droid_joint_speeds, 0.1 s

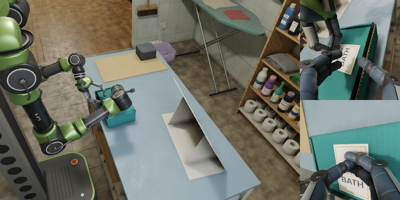R joints -8 -3 113 65 -84 104, 470 -5 87, 18 47 -86, 2 -88 -48, 0, tips 0 2 141, 12 -1 144, -12 -4 142. L joints -10 -22 133 43 -102 9, 376 21 110, 58 -63 -52, -79 -27 -55, 29, tips 0 24 146, 12 -22 147, -12 -22 146. Torso joints 619. Base. Camera 189 -946 1025, 32 65 -69, 92 -40 6

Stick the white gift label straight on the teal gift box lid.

[0.00, 0.00, 0.00, 0.00, 0.00, 0.00, 1.00, 0.000, 0.000, 0.000, 0.000, 0.000, 0.000, 0.000, 0.000, 0.000, -0.15, -0.35, 0.04, -0.57, 0.61, -0.79, 0.73, 0.000, 0.000, 0.000, 0.000, 0.000, 0.000, 0.000, 0.000, 0.000, 0.000, 0.000, 0.000, 0.00]
